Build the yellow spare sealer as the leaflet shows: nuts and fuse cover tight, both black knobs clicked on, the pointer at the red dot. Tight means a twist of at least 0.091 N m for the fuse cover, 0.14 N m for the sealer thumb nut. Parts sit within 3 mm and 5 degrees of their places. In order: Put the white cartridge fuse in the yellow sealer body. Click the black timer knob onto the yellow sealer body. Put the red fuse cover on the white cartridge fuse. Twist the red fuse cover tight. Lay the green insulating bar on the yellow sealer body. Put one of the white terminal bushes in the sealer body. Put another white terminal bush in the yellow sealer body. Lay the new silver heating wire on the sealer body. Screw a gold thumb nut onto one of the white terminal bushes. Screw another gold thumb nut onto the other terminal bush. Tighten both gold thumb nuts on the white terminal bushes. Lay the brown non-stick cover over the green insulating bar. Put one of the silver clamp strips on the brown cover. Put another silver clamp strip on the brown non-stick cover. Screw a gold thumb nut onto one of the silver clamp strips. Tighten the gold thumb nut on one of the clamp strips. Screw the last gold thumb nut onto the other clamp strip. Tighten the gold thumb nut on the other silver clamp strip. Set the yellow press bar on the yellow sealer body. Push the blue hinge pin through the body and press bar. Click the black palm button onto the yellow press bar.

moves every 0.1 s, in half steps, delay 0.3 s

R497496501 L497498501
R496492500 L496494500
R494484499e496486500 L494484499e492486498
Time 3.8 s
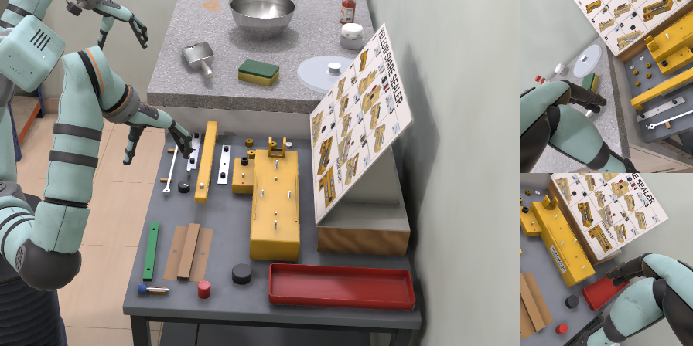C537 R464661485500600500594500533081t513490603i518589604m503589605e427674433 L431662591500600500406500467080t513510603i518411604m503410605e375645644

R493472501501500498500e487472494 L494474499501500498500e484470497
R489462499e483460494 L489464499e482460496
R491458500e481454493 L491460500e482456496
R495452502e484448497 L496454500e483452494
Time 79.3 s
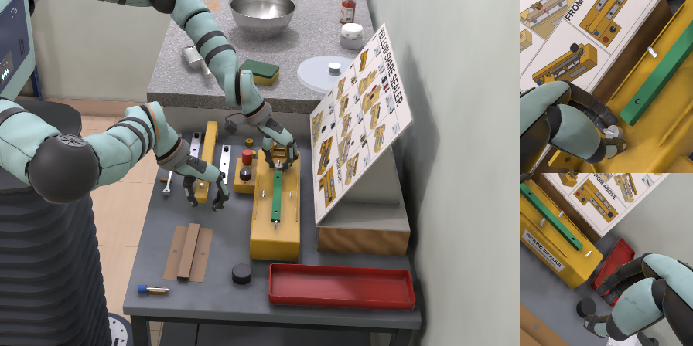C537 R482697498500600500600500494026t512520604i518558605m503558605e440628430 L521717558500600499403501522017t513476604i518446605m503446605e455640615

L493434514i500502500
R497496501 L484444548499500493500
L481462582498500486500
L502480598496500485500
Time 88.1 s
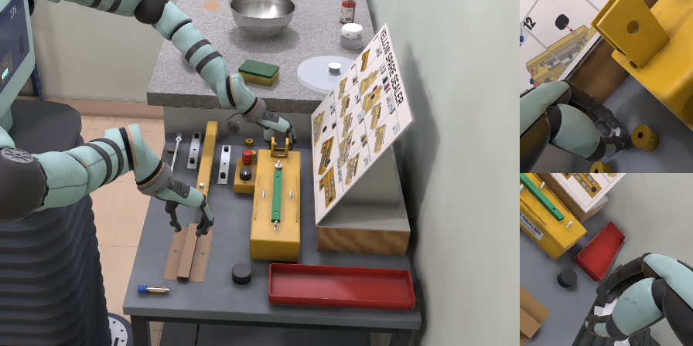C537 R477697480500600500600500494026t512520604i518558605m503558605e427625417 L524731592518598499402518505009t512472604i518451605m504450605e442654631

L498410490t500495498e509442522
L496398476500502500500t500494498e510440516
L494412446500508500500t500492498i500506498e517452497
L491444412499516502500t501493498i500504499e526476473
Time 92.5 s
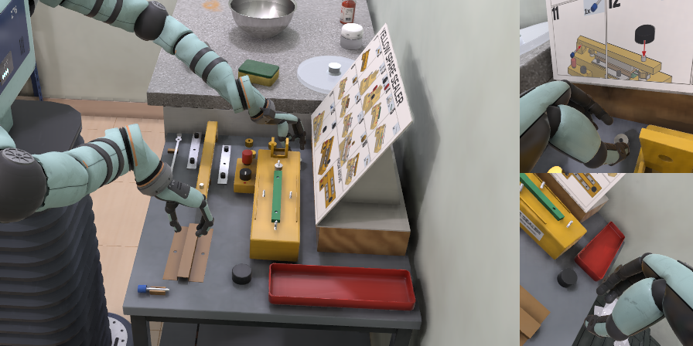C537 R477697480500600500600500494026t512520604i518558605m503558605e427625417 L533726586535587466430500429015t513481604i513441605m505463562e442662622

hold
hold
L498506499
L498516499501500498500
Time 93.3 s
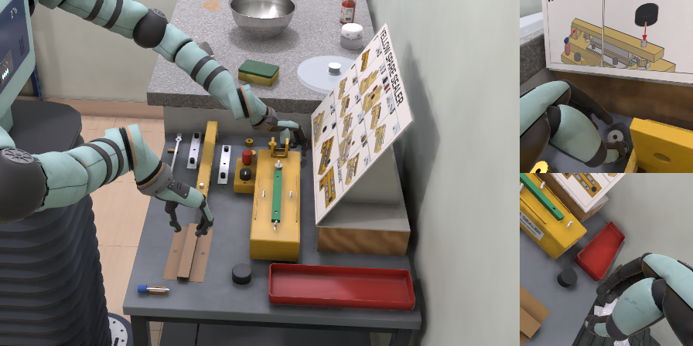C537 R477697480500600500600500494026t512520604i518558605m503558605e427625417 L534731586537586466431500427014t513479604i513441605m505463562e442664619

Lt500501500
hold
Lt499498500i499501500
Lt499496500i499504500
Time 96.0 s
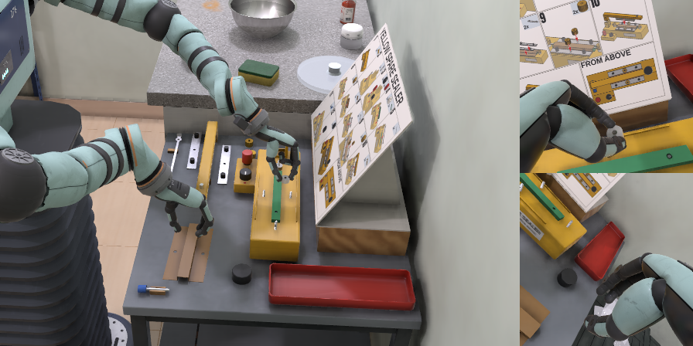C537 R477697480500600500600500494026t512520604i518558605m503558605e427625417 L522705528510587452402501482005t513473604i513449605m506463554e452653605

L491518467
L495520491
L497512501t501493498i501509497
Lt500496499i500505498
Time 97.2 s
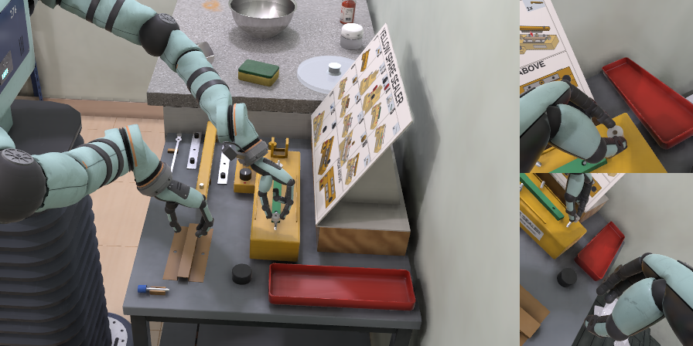C537 R477697480500600500600500494026t512520604i518558605m503558605e427625417 L518710507498587450400500505006t514474604i513448605m506463555e453653588

L498498504
L499500502
L499502502
L496504503
L496506503
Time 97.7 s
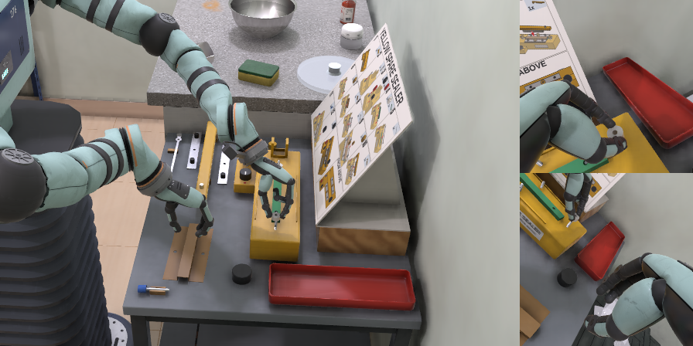C537 R477697480500600500600500494026t512520604i518558605m503558605e427625417 L518710507498587450400500505006t514474604i513448605m506463556e453653588

L497508501
L497508501
L496506503
L496506503
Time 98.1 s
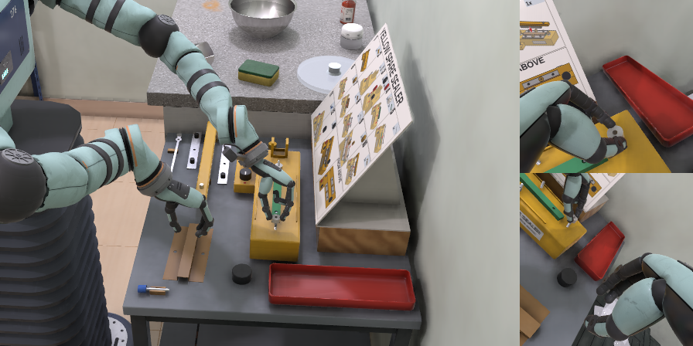C537 R477697480500600500600500494026t512520604i518558605m503558605e427625417 L518712507498587450400500505006t514474604i513448605m506463556e452654587

L499506502
L499506502
L497506501
L496508503
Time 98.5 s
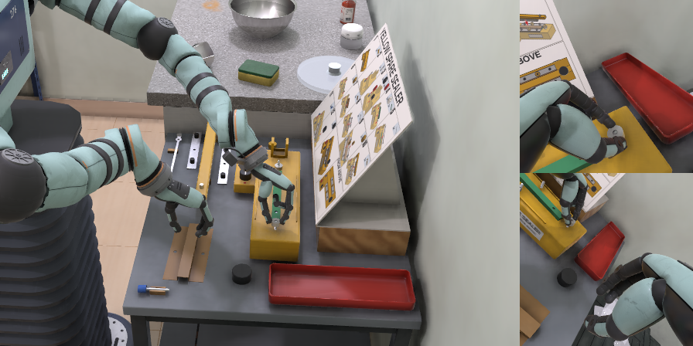C537 R477697480500600500600500494026t512520604i518558605m503558605e427625417 L518714507498587450400500505006t514474604i513448605m506463556e452655586

L496508503
L497504501
hold
L496496503t501495499i501505499
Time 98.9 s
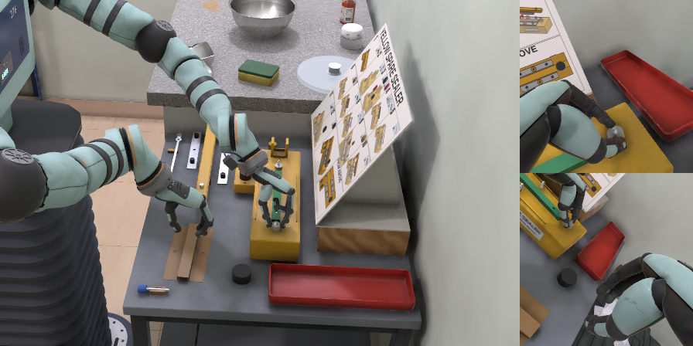C537 R477697480500600500600500494026t512520604i518558605m503558605e427625417 L519717507498587450400500505006t514474604i513448605m506463556e451656585

hold
hold
hold
Lm500499499
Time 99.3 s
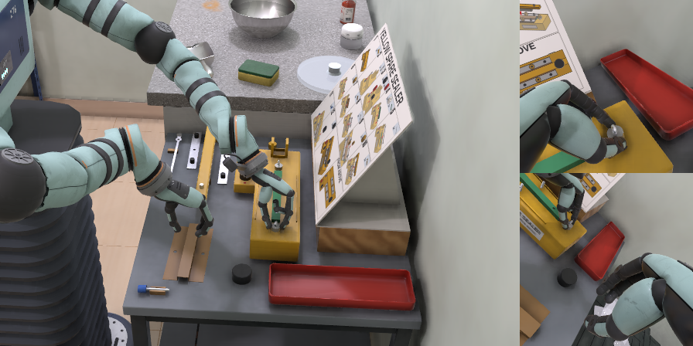C537 R477697480500600500600500494026t512520604i518558605m503558605e427625417 L518717507498587450400500505006t514474604i513448605m506463556e451656585

hold
Lt500496499i500503499
Lt500499500i500501500m500501501
Lt500501500i500499500m500501501
Lt500502500i500499500
Lt500502500i500498500
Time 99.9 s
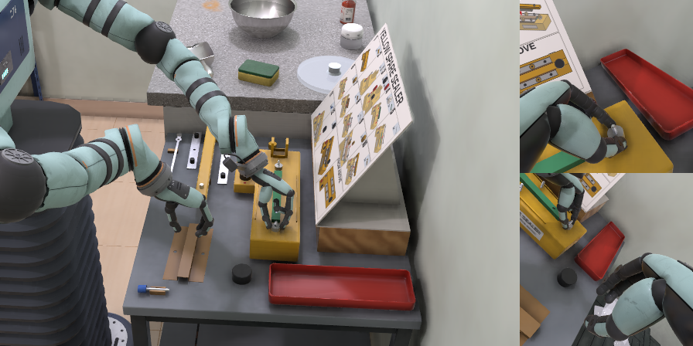C537 R477697480500600500600500494026t512520604i518558605m503558605e427625417 L519717507498587450400500505006t514474604i513448605m506462555e451656585

Lt500503500i500497500
Li500497500
Li500497500
L497494501i500499500
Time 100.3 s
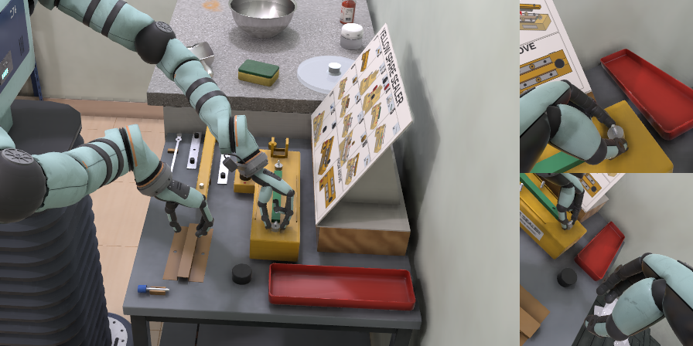C537 R477697480500600500600500494026t512520604i518558605m503558605e427625417 L519717507498587450400500505009t514476604i513447605m506463556e451656585

L497484501
L496474503t500499500i500499500m500500502
L496468503t499500500m500500504
L496466503i499499500m500500505
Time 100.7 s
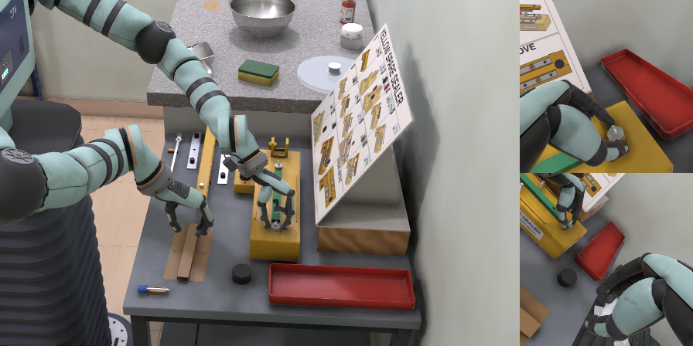C537 R477697480500600500600500494026t512520604i518558605m503558605e427625417 L519717507498587450400500505012t514478604i513444605m506463556e451656585

L496470503m500500504
L496480503500502500500
Lm500500502
L499494502
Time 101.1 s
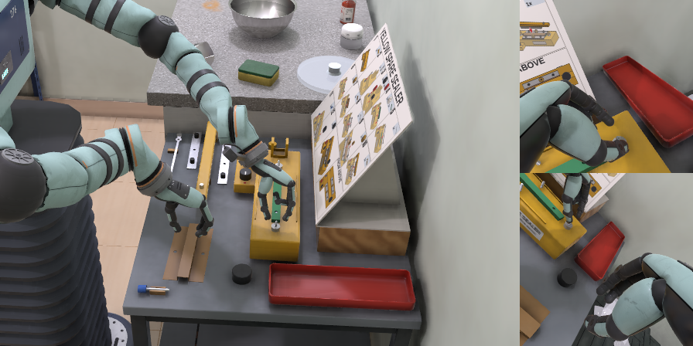C537 R477697480500600500600500494026t512520604i518558605m503558605e427625417 L518711507498587450400500504012t513478604i513443605m506464560e452654587

hold
L496496503
hold
hold
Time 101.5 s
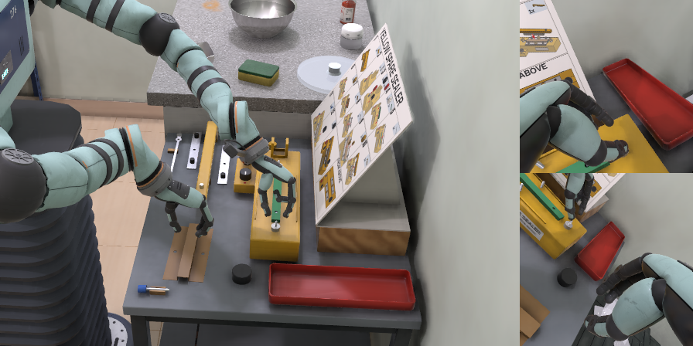C537 R477697480500600500600500494026t512520604i518558605m503558605e427625417 L519709507498587450400500505012t513478604i513443605m506464562e453653588

hold
Lt500505501i500494501
Lt499516502i499483502
Lt500525501i500476500
Lt500526498i500476497
Lt500518497i501484497
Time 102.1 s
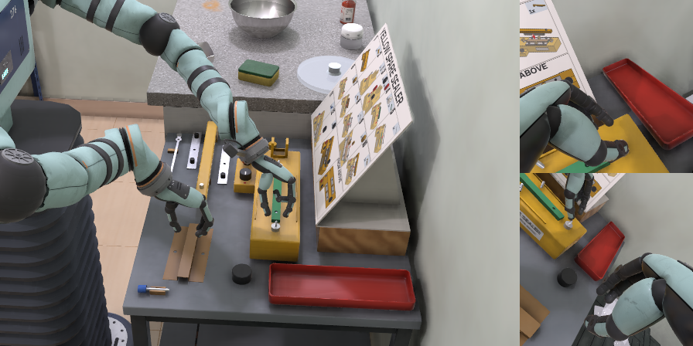C537 R477697480500600500600500494026t512520604i518558605m503558605e427625417 L518709507498587450400500505013t513479604i513442606m506464562e453653588

hold
hold
hold
hold
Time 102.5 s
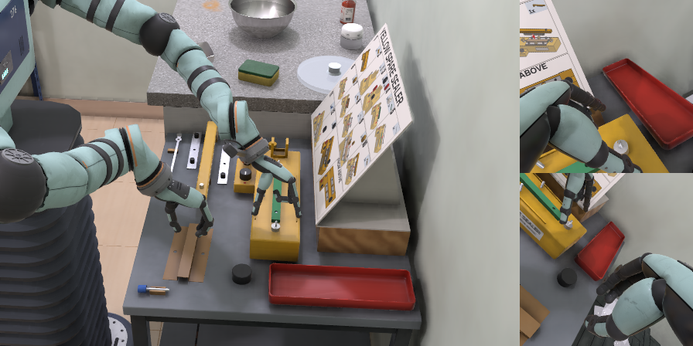C537 R477697480500600500600500494026t512520604i518558605m503558605e427625417 L518709507498587450400500505055t513506605i512414605m506464562e453653588

L487498514503498499500t501496501i500505501
L475502526504498500500t501492500i500510496
L462504544509498500500t501489496i500512491
L448506559511498501500t500488489i500509488
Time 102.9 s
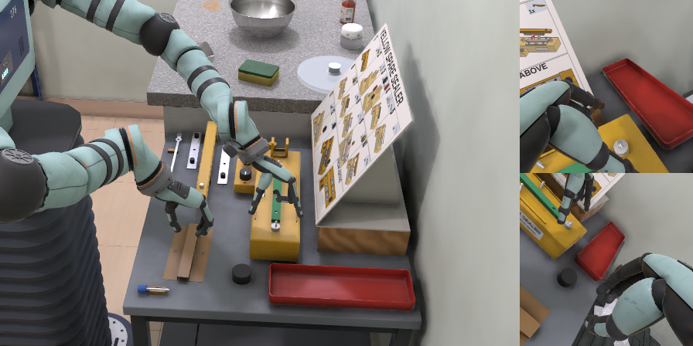C537 R477697480500600500600500494026t512520604i518558605m503558605e427625417 L518709508498587451400500505059t512510603i513413605m506464562e453653588

L435510573515498501500t499488487i500508489e489506579
L426512582519496502500t500489490i501509494e484504581
L421514587519496502500t500489495i501510497e478504580
L421514589519496502500t501490498i501509499
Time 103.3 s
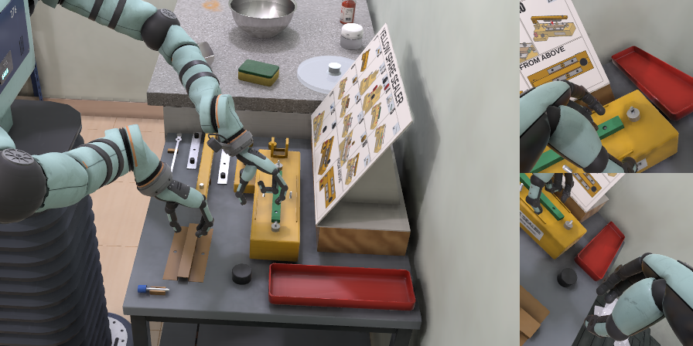C537 R477697480500600500600500494026t512520604i518558605m503558605e427625417 L509711518499590457400500503037t513495598i513428596m506464562e451656600

L422514589521496503500t501488500i501511500
L422514589522496501500t501491500i500505500
L422516589520496500500i501505500e467496566
L423516592519496502500i500501500
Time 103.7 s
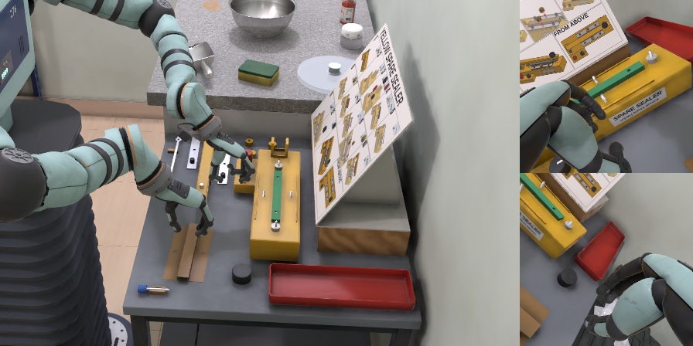C537 R477697480500600500600500494026t512520604i518558605m503558605e427625417 L493714538500595470400500499018t514483591i514440592m506464562e447657618

L422516591521496503500t500506499i501504499m500500499
L421516589521496503500t500504500i500502500m499500500
L428514583519496502500t500499500i500501500
L434516575517496501500t500497499i500501499e463492542
